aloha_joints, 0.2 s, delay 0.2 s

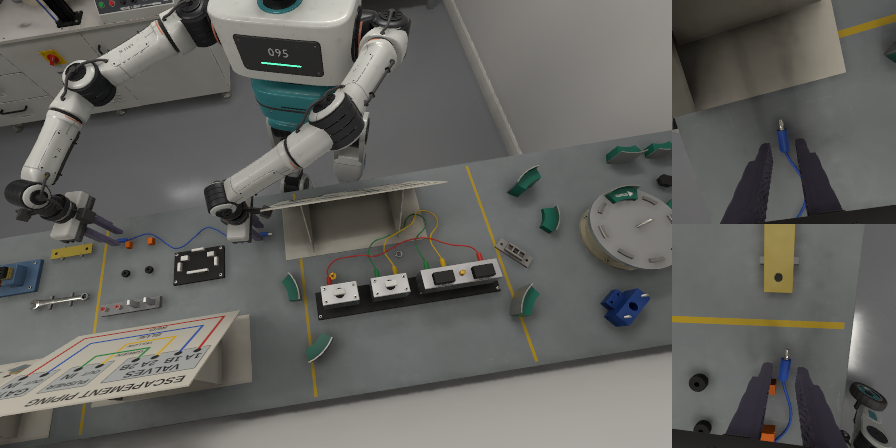R joints 84 49 -94 46 -82 80 -108, 569 -481 37, 3 8 -100, -97 -23 -5, 27. L joints 102 -8 -124 64 -56 67 -17, 473 -53 36, -8 0 -100, 97 23 -8, 27. Torso joints 387. Base. Camera 738 290 894, -36 -13 -93, -20 98 -6
[1.781, -0.143, -2.172, 1.119, -0.985, 1.170, -0.289, 0.21, 1.467, 0.858, -1.635, 0.794, -1.435, 1.400, -1.887, 0.21, 0.387, 0.000, 0.000, 0.000]

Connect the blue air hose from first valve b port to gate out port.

[1.709, -0.138, -2.154, 1.100, -1.060, 1.158, -0.273, 0.21, 1.417, 0.840, -1.635, 0.774, -1.430, 1.350, -1.894, 0.21, 0.388, 0.000, 0.000, 0.000]
